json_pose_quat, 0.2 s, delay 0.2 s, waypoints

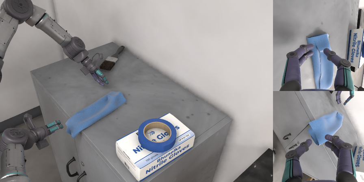R 223 154 48, 28 82 -50, 73 15 67, 23, tips 0 -18 96, 8 17 96, -8 17 97. L 332 401 59, 65 -18 -74, 50 -63 59, 18, tips 0 15 96, 8 -14 96, -8 -14 97. Camera 533 -398 662, -8 78 -62, 99 10 1
{"right": {"position": [0.223, 0.154, 0.048], "rotation": [0.090, -0.426, -0.753, -0.493], "gripper": 0.023, "thumb": [0.000, -0.018, 0.096], "index": [0.008, 0.017, 0.096], "middle": [-0.008, 0.017, 0.097]}, "left": {"position": [0.332, 0.401, 0.059], "rotation": [0.224, 0.857, 0.367, 0.284], "gripper": 0.018, "thumb": [0.000, 0.015, 0.096], "index": [0.008, -0.014, 0.096], "middle": [-0.008, -0.014, 0.097]}}

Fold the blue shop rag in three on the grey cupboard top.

{"right": {"position": [0.236, 0.130, 0.060], "rotation": [0.127, -0.492, -0.711, -0.486], "gripper": 0.024, "thumb": [0.000, -0.017, 0.097], "index": [0.008, 0.018, 0.097], "middle": [-0.008, 0.018, 0.097]}, "left": {"position": [0.322, 0.400, 0.081], "rotation": [0.145, 0.888, 0.365, 0.241]}}
